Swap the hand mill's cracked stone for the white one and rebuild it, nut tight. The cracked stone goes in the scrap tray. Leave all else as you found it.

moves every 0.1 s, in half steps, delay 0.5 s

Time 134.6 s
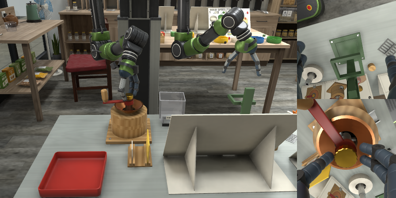C525 R479605489501600500553499585042t500470646i512529647m488529647e440579570 L603588520500600500596500470126t500575645i512426647m488426647e545580584

hold
R498500503500500500500t500505500i500496500m500495500
Ri500495500m500494500
Rt500506500
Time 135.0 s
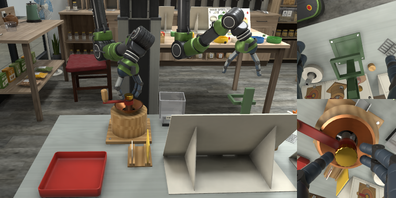C525 R479605489501600499581500558042t500470646i512529647m488529647e444578565 L603588520500600500596500470126t500575645i512426647m488426647e545580584

Rt500501500i500495500m500494500
Ri500495500m500494500
Ri500495500m500494499
R499500502500498500500i500495500m500499499
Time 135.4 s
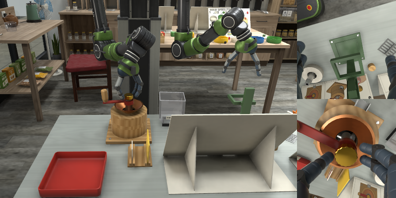C525 R479605489500600500582500557041t500471646i512529647m488529647e445578564 L603588520500600500596500470126t500575645i512426647m488426647e545580584

R499500502500488500500i500495500
R497500501500476500500t500504499i500499500m500497499
R497500501500460500500t500509497i500495498m500492498
R497500501500446500500t500510497i500494498m500491498
